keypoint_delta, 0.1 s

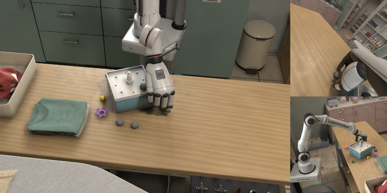R 91 1066 991, 0 100 0, 28 0 -96, 24, tips 22 34 177, 22 98 178, 9 62 105, -14 57 93, -30 55 84. Camera 1087, 1 72 70, 100 -1 0

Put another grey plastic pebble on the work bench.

R501488499498501506500501497t500500500i499500500m500500500r500500500l500500500
